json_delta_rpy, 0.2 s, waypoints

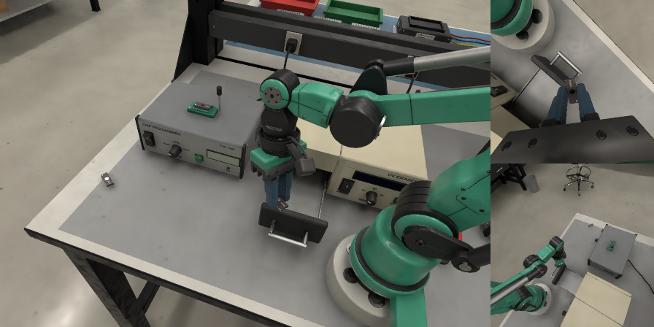R 186 -26 126, -17 13 -98, 61 79 0, 15. Camera 167 282 504, 17 -68 -72, -95 -31 7

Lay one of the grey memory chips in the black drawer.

{"arm": {"position": {"x": -10.6, "y": -15.5, "z": 1.5}, "rotation": {"roll": 0.0, "pitch": 0.0, "yaw": -9.6}, "grip": 0.14}}
